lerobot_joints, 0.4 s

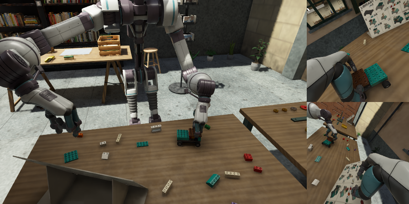R joints 73 55 -61 70 103 -70 -52, 766 -428 319, 0 0 -100, 52 86 0, 26, tips 22 26 153, 22 90 155, 9 54 92. L joints 19 19 -14 102 29 -72 -2, 638 156 70, -4 -9 -100, -93 36 0, 33, tips 24 -21 139, 24 -94 140, 9 -56 78. Torso joints 568. Base. Camera 1313 -267 723, -83 23 -52, 27 96 -1
{"right_j1.pos": 73.4, "right_j2.pos": 55.1, "right_j3.pos": -60.8, "right_j4.pos": 69.9, "right_j5.pos": 102.6, "right_j6.pos": -70.2, "right_j7.pos": -52.1, "right_grip.pos": 22, "right_thumb_x.pos": 21.8, "right_thumb_y.pos": 25.7, "right_thumb_z.pos": 153.2, "right_index_x.pos": 22.2, "right_index_y.pos": 89.9, "right_index_z.pos": 154.7, "right_middle_x.pos": 8.9, "right_middle_y.pos": 54.3, "right_middle_z.pos": 92.4, "left_j1.pos": 18.9, "left_j2.pos": 18.8, "left_j3.pos": -14.0, "left_j4.pos": 101.8, "left_j5.pos": 29.1, "left_j6.pos": -71.7, "left_j7.pos": -1.6, "left_grip.pos": 28, "left_thumb_x.pos": 23.7, "left_thumb_y.pos": -21.2, "left_thumb_z.pos": 139.1, "left_index_x.pos": 23.9, "left_index_y.pos": -93.9, "left_index_z.pos": 139.5, "left_middle_x.pos": 8.7, "left_middle_y.pos": -56.1, "left_middle_z.pos": 78.3, "t1.pos": 568.3, "forward.pos": 0.0, "left.pos": 0.0, "turn_left.pos": 0.0}

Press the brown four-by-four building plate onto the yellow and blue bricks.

{"right_j1.pos": 73.4, "right_j2.pos": 55.1, "right_j3.pos": -60.8, "right_j4.pos": 69.9, "right_j5.pos": 102.6, "right_j6.pos": -70.2, "right_j7.pos": -52.1, "right_grip.pos": 21, "right_thumb_x.pos": 21.8, "right_thumb_y.pos": 25.8, "right_thumb_z.pos": 153.2, "right_index_x.pos": 22.2, "right_index_y.pos": 89.6, "right_index_z.pos": 154.7, "right_middle_x.pos": 8.9, "right_middle_y.pos": 53.9, "right_middle_z.pos": 91.8, "left_j1.pos": 18.9, "left_j2.pos": 18.6, "left_j3.pos": -13.9, "left_j4.pos": 100.9, "left_j5.pos": 30.0, "left_j6.pos": -71.2, "left_j7.pos": -1.8, "left_grip.pos": 16, "left_thumb_x.pos": 23.6, "left_thumb_y.pos": -29.1, "left_thumb_z.pos": 137.2, "left_index_x.pos": 24.8, "left_index_y.pos": -86.7, "left_index_z.pos": 137.8, "left_middle_x.pos": 8.6, "left_middle_y.pos": -56.2, "left_middle_z.pos": 78.2, "t1.pos": 568.3, "forward.pos": 0.0, "left.pos": 0.0, "turn_left.pos": 0.0}
